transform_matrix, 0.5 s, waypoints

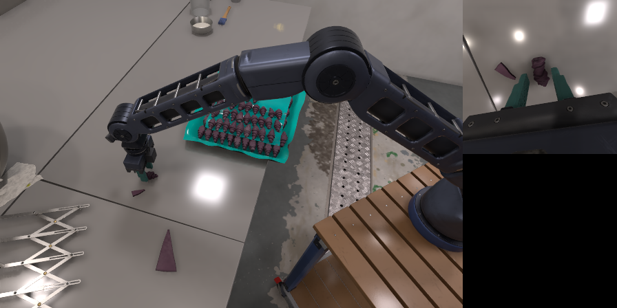R 690 666 879, 0 0 -100, 81 -58 0, 40. Camera 128 677 1630, 53 -30 -79, -47 -88 2
matrix: 0.582 0.813 -0.002 0.690 0.813 -0.582 0.000 0.666 -0.001 -0.002 -1.000 0.879; gripper: 0.040

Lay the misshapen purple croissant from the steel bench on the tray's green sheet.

matrix: 0.583 0.813 -0.001 0.690 0.813 -0.583 0.002 0.666 0.001 -0.002 -1.000 0.866; gripper: 0.037
